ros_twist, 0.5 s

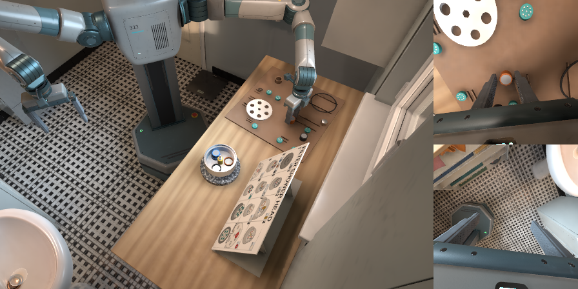R 447 -403 251, 0 0 -100, 0 -100 0, 128. L 580 508 33, 0 0 -100, -38 92 0, 44. Base. Camera 1245 -96 1088, -52 18 -84, 35 94 -1

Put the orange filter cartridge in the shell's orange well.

right_twist: {linear: {x: 0.000, y: 0.000, z: 0.000}, angular: {x: 0.00, y: 0.00, z: 0.00}}
right_gripper: {position: 0.128}
left_twist: {linear: {x: 0.001, y: -0.006, z: 0.021}, angular: {x: 0.00, y: 0.00, z: 0.00}}
left_gripper: {position: 0.021}
cmd_vel: {linear: {x: 0.000, y: 0.000}, angular: {z: 0.000}}
